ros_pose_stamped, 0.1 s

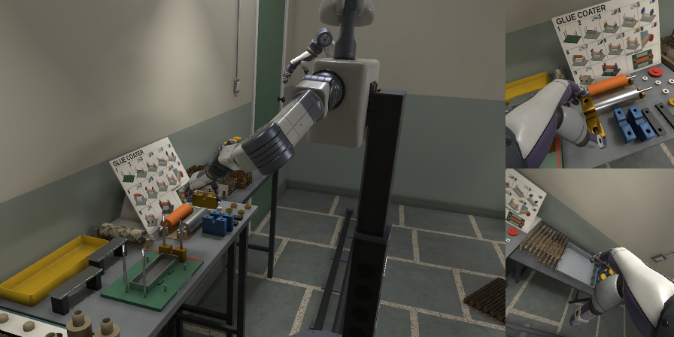R 341 -422 517, 0 0 -100, 100 0 0, 96, tips 15 -12 123, 21 106 124, 4 106 125, -13 107 122, -28 104 102. L 421 261 179, 5 -42 -91, -99 -13 0, 82, tips 14 0 125, 20 -98 126, 3 -98 126, -12 -95 122, -27 -92 108. Base. Camera -241 1412 701, 37 -88 -30, -91 -40 4
right_pose: {position: {x: 0.3409, y: -0.4221, z: 0.5166}, orientation: {x: 0.707, y: 0.707, z: -0.001, w: 0.000}}
right_gripper: {position: 0.0960}
right_thumb: {thumb_x: 0.0150, thumb_y: -0.0120, thumb_z: 0.1231}
right_index: {index_x: 0.0211, index_y: 0.1057, index_z: 0.1242}
right_middle: {middle_x: 0.0040, middle_y: 0.1062, middle_z: 0.1253}
right_ring: {ring_x: -0.0125, ring_y: 0.1067, ring_z: 0.1216}
right_little: {little_x: -0.0281, little_y: 0.1044, little_z: 0.1022}
left_pose: {position: {x: 0.4214, y: 0.2608, z: 0.1787}, orientation: {x: 0.735, y: -0.643, z: 0.162, w: 0.143}}
left_gripper: {position: 0.0824}
left_thumb: {thumb_x: 0.0137, thumb_y: -0.0005, thumb_z: 0.1255}
left_index: {index_x: 0.0203, index_y: -0.0976, index_z: 0.1262}
left_middle: {middle_x: 0.0035, middle_y: -0.0980, middle_z: 0.1255}
left_ring: {ring_x: -0.0124, ring_y: -0.0951, ring_z: 0.1220}
left_little: {little_x: -0.0272, little_y: -0.0918, little_z: 0.1082}
base: {forward: 0.0000, left: 0.0000, turn_left: 0.000}

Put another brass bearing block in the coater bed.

right_pose: {position: {x: 0.3401, y: -0.4226, z: 0.5162}, orientation: {x: 0.707, y: 0.707, z: 0.000, w: 0.000}}
left_pose: {position: {x: 0.4205, y: 0.2921, z: 0.2207}, orientation: {x: 0.732, y: -0.646, z: 0.161, w: 0.143}}
left_gripper: {position: 0.0677}
left_thumb: {thumb_x: 0.0177, thumb_y: -0.0325, thumb_z: 0.1245}
left_index: {index_x: 0.0199, index_y: -0.0788, index_z: 0.1282}
left_middle: {middle_x: 0.0040, middle_y: -0.0870, middle_z: 0.1254}
left_ring: {ring_x: -0.0124, ring_y: -0.0949, ring_z: 0.1220}
left_little: {little_x: -0.0280, little_y: -0.0950, little_z: 0.1065}
base: {forward: 0.0000, left: -0.0001, turn_left: 0.000}
